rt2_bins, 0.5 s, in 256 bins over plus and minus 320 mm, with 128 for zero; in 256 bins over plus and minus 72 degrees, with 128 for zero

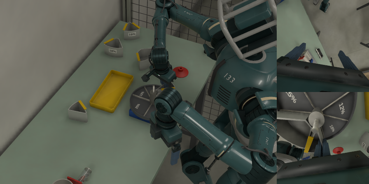R 282 -216 104, -20 -15 -97, 62 -79 0, 3. L 401 299 346, 0 -1 -100, -33 94 -1, 110. Base. Camera 610 1084 1390, -11 -70 -71, -99 15 1

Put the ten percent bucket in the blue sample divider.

0 128 128 125 128 128 128 254 128 128 128 128 128 128 0 128 128 128
